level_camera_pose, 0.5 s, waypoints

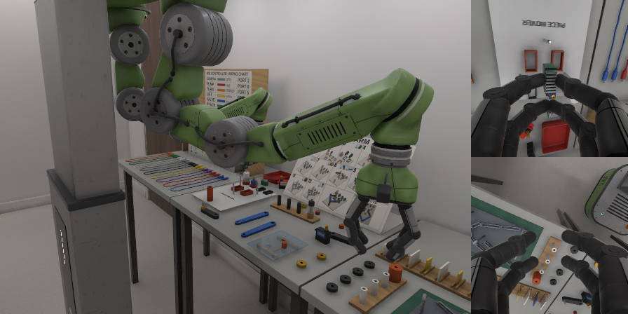R 253 287 506, 0 100 0, -90 0 44, 30, tips 18 -23 146, 18 23 147, -18 23 147, -18 -23 147. L 56 341 1231, -14 97 18, -61 -23 76, 7, tips 18 12 146, 18 -11 146, -18 -5 145, -18 5 145. Base. Camera 480, 0 25 97, 100 -2 0
R563572376500600500410500544030t500500500i500500500m500500500r500500500 L514585558486597518439477576007t500500500i500500500m500500500r500500500 B500500500

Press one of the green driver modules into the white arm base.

R562571377500600500410500544030 L512585558486597518439478576000t500476487i500534479m500532478r500468478 B525487500
